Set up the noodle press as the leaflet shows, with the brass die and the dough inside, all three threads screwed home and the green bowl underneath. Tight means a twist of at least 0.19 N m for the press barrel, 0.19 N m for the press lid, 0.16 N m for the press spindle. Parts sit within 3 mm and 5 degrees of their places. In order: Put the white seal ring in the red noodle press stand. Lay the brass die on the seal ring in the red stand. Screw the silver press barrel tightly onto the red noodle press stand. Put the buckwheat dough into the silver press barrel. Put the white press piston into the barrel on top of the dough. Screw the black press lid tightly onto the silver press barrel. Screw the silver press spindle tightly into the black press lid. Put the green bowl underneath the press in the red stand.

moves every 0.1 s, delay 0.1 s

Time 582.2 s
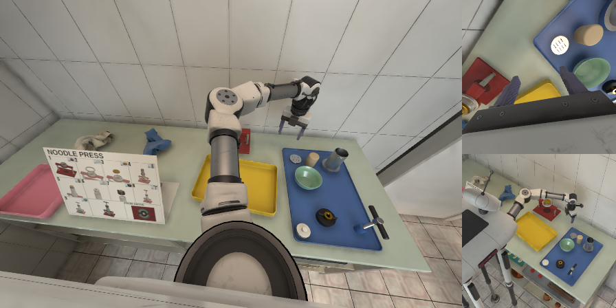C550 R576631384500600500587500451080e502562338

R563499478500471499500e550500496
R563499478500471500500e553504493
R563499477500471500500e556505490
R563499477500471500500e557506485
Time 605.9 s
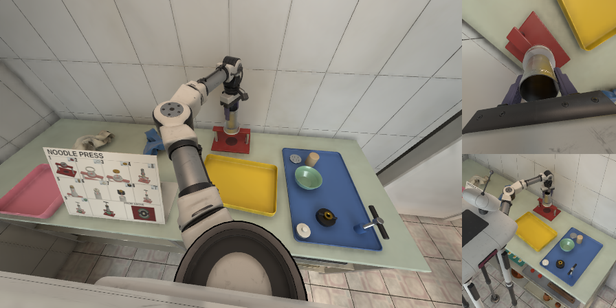C550 R501623412500600500438500422060e463567330

hold
hold
R500500500500501500519
hold
hold
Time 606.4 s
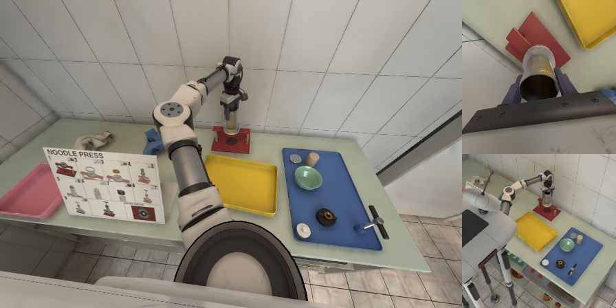C550 R501623412500600500437500423059e463567330

hold
hold
hold
R500495500
R500486500
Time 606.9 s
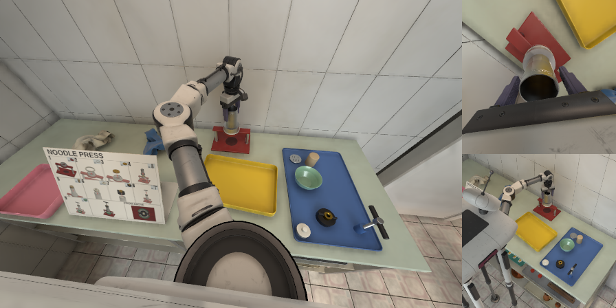C550 R501622412500600500436500423079e463566330

R501471500
R503458499
R515460495e509478499
R534478487e509484500
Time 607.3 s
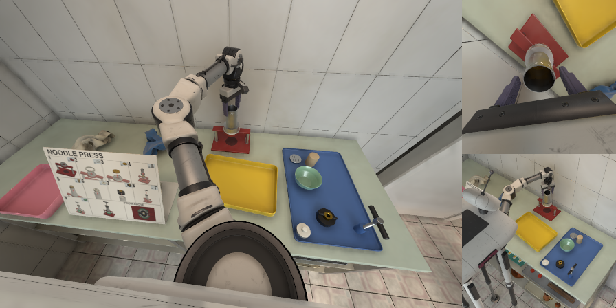C550 R502610412500600500436500423079e466560330

R549500481500500500493e509493503
R555514479
R556520478
R557523478e516508508
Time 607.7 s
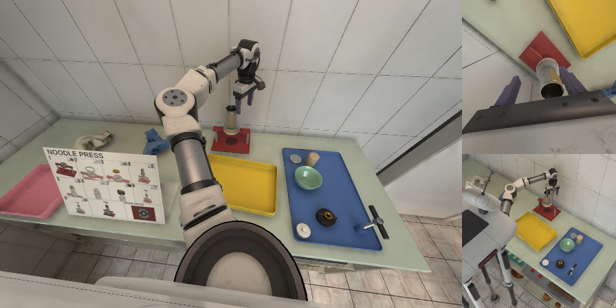C550 R521610404500600500436500423079e469560331

R557523477500500500494e520507509
R557523477e522509509
R556523477e526509510
R557523478e530510510
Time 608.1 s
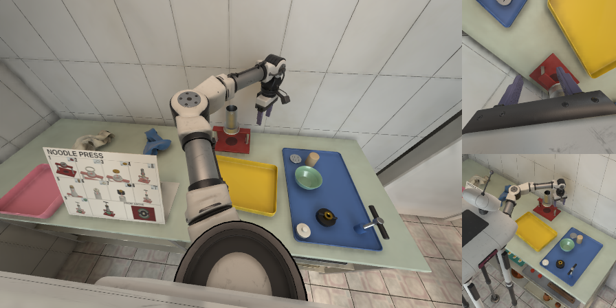C550 R544619395500600500436500423068e478563335

R557523478e532511509
R557523478e535511508
R556522478e538510507
R556522478e539512505
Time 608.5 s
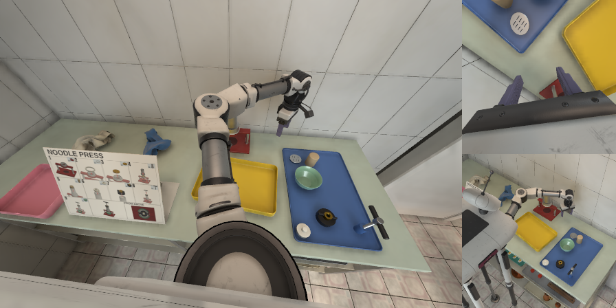C550 R567629386500600500436500423068e492567338

R556522478e541511503
R556523479e544513501
R555522479e546514499
R553521481e545514496
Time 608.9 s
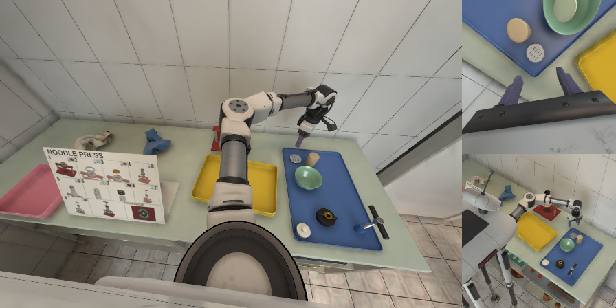C550 R589638377500600500436500423068e510572338

R542520485e537512495
R527519490
R513516495
hold
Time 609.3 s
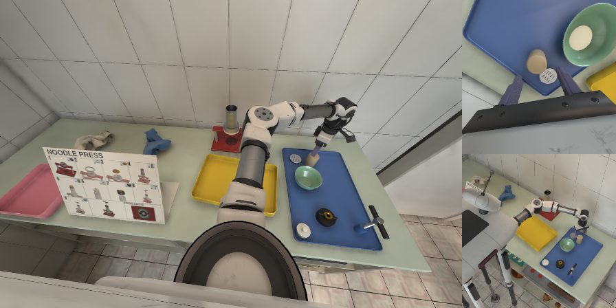C550 R604646371500600500436500423068e521577337

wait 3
R500500500
hold
hold
R500508500
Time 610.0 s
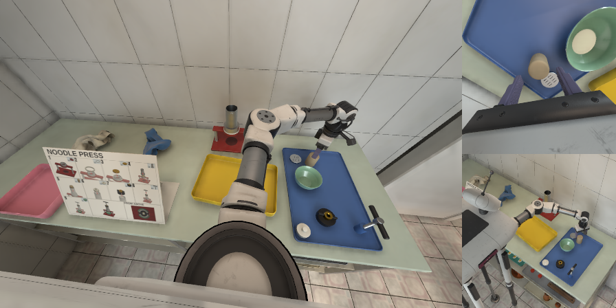C550 R605647371500600500436500423068e522577337

R500516501
R500521501
R500517500
R500510499
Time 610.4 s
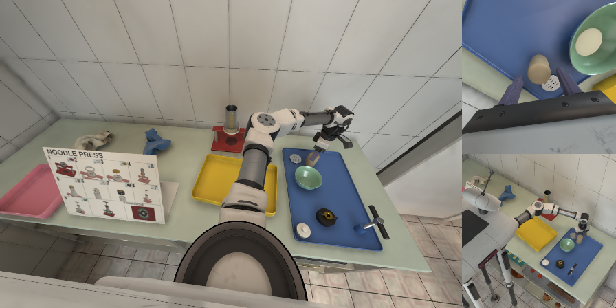C550 R605653371500600500436500423068e522581337

hold
hold
R500500500500500500493
hold
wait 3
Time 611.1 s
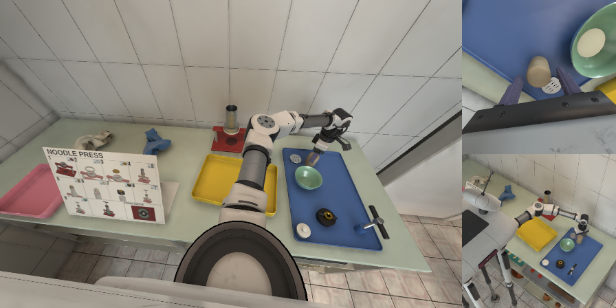C550 R605654371500600500436500423063e522582337

R500500500500500500493
hold
R500500500500500500493
hold
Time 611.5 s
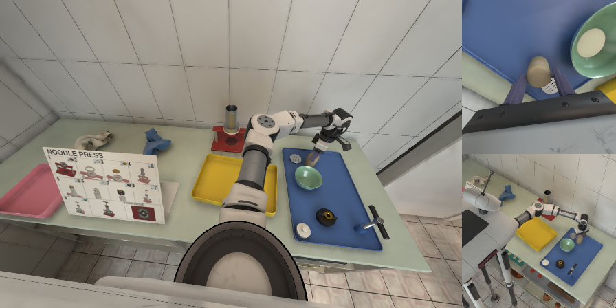C550 R605654371500600500436500423049e522582337

R500500500500500500493
hold
hold
R500498500
R500488501e500490501
